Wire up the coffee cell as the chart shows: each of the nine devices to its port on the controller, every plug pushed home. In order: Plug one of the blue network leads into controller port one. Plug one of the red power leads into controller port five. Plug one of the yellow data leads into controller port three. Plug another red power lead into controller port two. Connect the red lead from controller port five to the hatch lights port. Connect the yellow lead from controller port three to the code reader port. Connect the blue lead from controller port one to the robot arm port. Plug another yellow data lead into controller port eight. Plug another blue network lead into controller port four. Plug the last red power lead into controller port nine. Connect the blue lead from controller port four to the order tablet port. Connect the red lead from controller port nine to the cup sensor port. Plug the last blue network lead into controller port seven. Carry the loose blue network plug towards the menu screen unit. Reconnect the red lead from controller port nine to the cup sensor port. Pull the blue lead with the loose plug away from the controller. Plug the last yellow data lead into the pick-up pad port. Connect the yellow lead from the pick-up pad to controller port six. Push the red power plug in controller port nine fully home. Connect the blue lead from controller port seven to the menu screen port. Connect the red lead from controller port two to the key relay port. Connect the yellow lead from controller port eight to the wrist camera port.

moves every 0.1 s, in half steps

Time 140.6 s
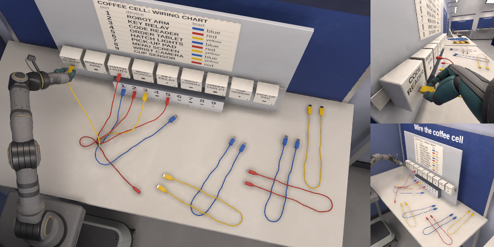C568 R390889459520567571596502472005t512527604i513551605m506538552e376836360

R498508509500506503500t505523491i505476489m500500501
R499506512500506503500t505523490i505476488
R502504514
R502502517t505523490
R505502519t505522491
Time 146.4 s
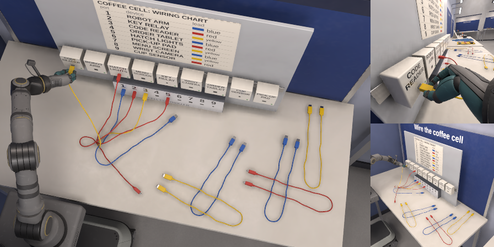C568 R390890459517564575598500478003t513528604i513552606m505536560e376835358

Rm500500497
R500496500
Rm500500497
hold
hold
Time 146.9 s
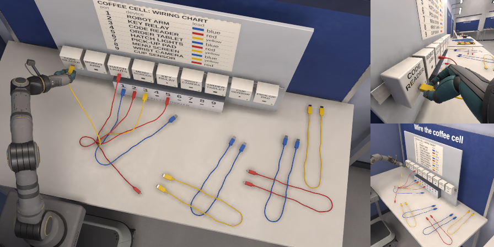C568 R389890459517564575598500478004t513528604i513552606m506537556e376834358

Rm500500498
hold
hold
R500500500502504504500t502521492i504479491m500501499
R499500502504506508500t503526488i505473487m500501499
R499500504502506507500t503527487i505473486m500501499
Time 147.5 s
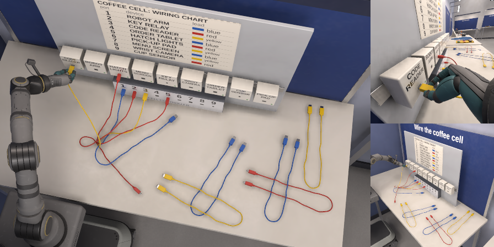C568 R389890459517564575597503476003t513529604i513552606m506537553e376835358

R501500508
R501500511i505472486
R502500514t504526488
R502500517i505472486
R504500518
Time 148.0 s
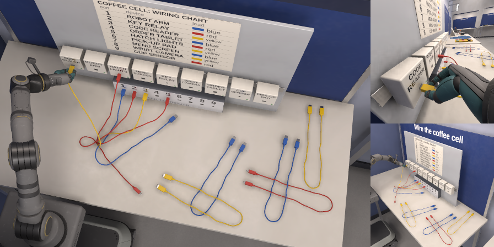C568 R389890460517564575597504475003t510530604i513553605m506538553e376836359

R504500518
R503500515
Rt509525488
hold
R501500506502500501500
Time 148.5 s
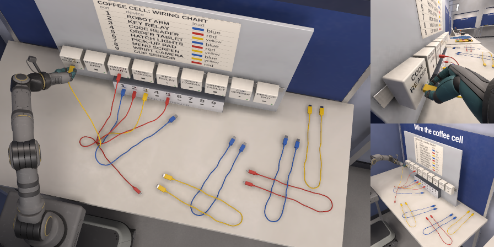C568 R390890461517564575597504475003t510530604i513553605m506538553e376837360

hold
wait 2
R503498510500498500500t508527487i506470485
R503498512500496500500
R503498512
R503498512
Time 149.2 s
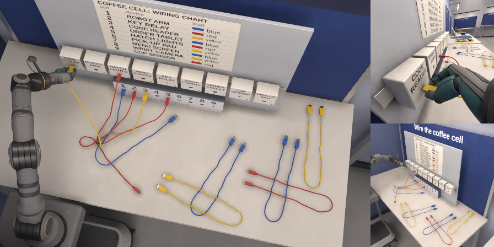C568 R390890461516564575597504475003t510530604i513553605m506538553e376837360

hold
Rt509528486
hold
hold
hold
R502500514501498498500
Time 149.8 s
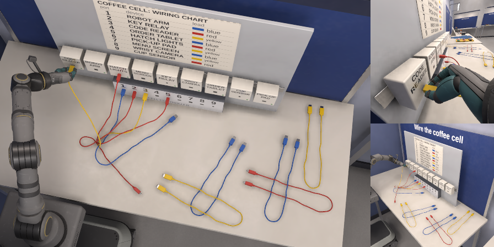C568 R390890462516564575597504476003t510530604i513553605m506538553e376836360

R502500517500498497500
hold
R503502515
Rt509527486
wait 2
R501500508t505515495i503484495
R501500506t500500501i500499500
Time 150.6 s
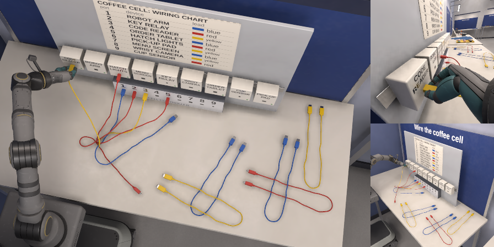C568 R390890462517564575597503476003t511530604i513553606m506538553e376837361

R500500503t500499500i500501500
R501500498t500499500i500501500
R500500487t500498499i500501499
R500500477t500497499i500501499
R500498470t501492500i500505499m500499503
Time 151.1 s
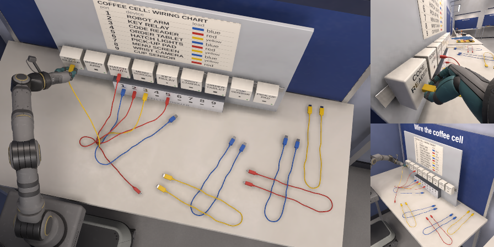C568 R390890461516564575597503476008t510527604i513556605m506538553e376836359

R499500469t502493501m500499506
R500498474i500502500m500499506
R501500483i500499500m500500505
R503500490m500500504
hold
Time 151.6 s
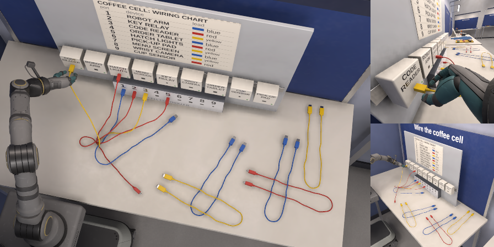C568 R389890456516564575597503477015t512520605i513559605m506536561e376833356

R501498498
hold
hold
hold
R502484474500502500500
R507472448500504500500
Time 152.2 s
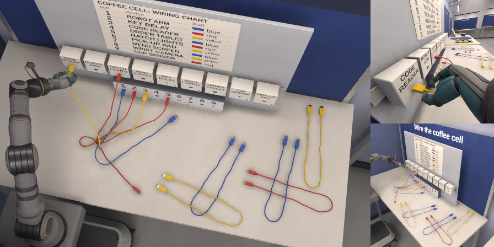C568 R389888454517564575597503476015t512520605i513559605m506536562e376832355

R529474419500508500500
R556494407500514500500
R581518408500520500500
R594534414498522499500
R601542418498524499500
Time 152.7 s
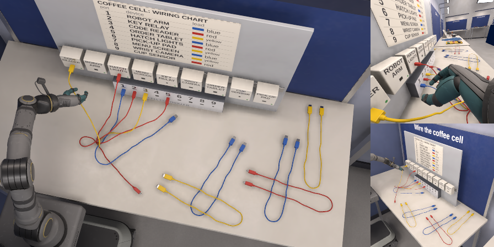C568 R403890436525564573594502465015t512520605i513559605m506536562e376825342

R602546420498524499500
R601546421498524499500
R599544424498522499500
R583536438497520500500
R562528452499514502500
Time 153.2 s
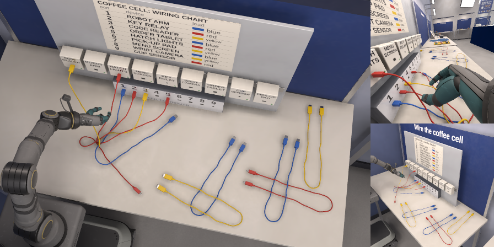C568 R424899420537564567587502451015t512520605i513559605m506536562e379823338

R536518472500508500500
R518508486500504500500
hold
hold
hold
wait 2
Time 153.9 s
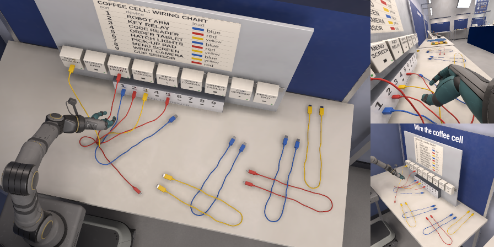C568 R427900417539564566586502449015t512520605i513559605m506536562e380823338

B500501500
hold
hold
hold
hold
R528510499500506500500
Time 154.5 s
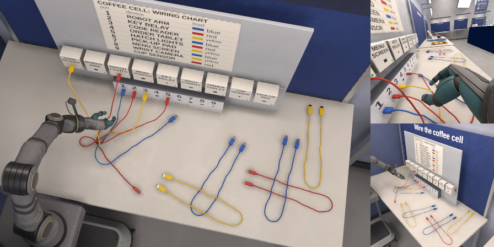C568 R427900418539564566586502449015t512520605i513559605m506536562e379823338

R558522499500510500500
R591536499500518500500
R611544500498520499500
R622548498498524499500
R628550498498524499500
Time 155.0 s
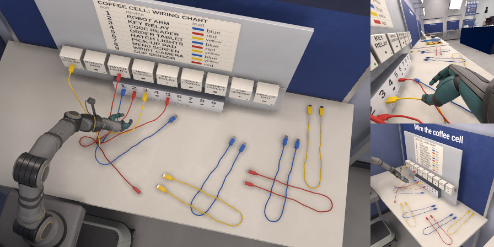C568 R445907418546564561579501439015t512520605i513559605m506536562e386828346

R628552498500524500500
R624554499500522500500
R609560503500520500500
R592562505500516497500
R562558508
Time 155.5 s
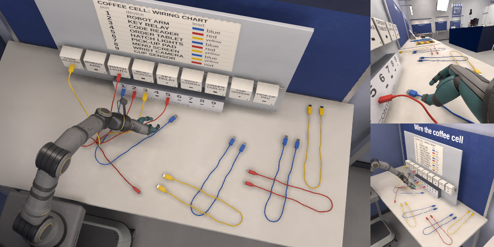C568 R470920418556565552568500427015t512520605i513559605m506536562e398841357

R537546508
R515528507
R506512502500500500500
hold
R500500500
